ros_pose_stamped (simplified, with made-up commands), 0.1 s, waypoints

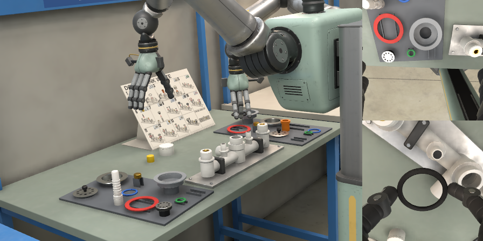R 416 -89 176, 0 -1 -100, -69 72 0, 57, tips 0 -39 145, 23 99 132, 0 36 147, -23 100 131. L 423 329 315, 0 0 -100, 0 -100 0, 126, tips 0 76 145, 23 -74 147, 0 -74 147, -23 -74 147. Base. Camera -712 1384 641, 67 -69 -25, -73 -68 -9
right_pose: {position: {x: 0.4165, y: -0.0894, z: 0.1756}, orientation: {x: 0.374, y: -0.927, z: 0.003, w: 0.002}}
right_gripper: {position: 0.0573}
right_thumb: {thumb_x: 0.0000, thumb_y: -0.0386, thumb_z: 0.1453}
right_index: {index_x: 0.0230, index_y: 0.0993, index_z: 0.1322}
right_middle: {middle_x: 0.0000, middle_y: 0.0364, middle_z: 0.1467}
right_ring: {ring_x: -0.0230, ring_y: 0.1003, ring_z: 0.1313}
left_pose: {position: {x: 0.4226, y: 0.3291, z: 0.3154}, orientation: {x: -1.000, y: 0.000, z: 0.001, w: 0.000}}
left_gripper: {position: 0.1261}
left_thumb: {thumb_x: 0.0000, thumb_y: 0.0757, thumb_z: 0.1449}
left_index: {index_x: 0.0230, index_y: -0.0741, index_z: 0.1465}
left_middle: {middle_x: 0.0000, middle_y: -0.0741, middle_z: 0.1465}
left_ring: {ring_x: -0.0230, ring_y: -0.0741, ring_z: 0.1465}
base: {forward: 0.0000, left: 0.0000, turn_left: 0.000}

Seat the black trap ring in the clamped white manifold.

right_pose: {position: {x: 0.3831, y: -0.0138, z: 0.1411}, orientation: {x: 0.419, y: -0.908, z: 0.003, w: 0.001}}
right_gripper: {position: 0.0544}
right_thumb: {thumb_x: 0.0000, thumb_y: -0.0375, thumb_z: 0.1451}
right_index: {index_x: 0.0230, index_y: 0.1037, index_z: 0.1278}
right_middle: {middle_x: 0.0000, middle_y: 0.0352, middle_z: 0.1466}
right_ring: {ring_x: -0.0230, ring_y: 0.1039, ring_z: 0.1276}
left_pose: {position: {x: 0.4227, y: 0.3291, z: 0.3154}, orientation: {x: -1.000, y: 0.000, z: 0.000, w: 0.000}}
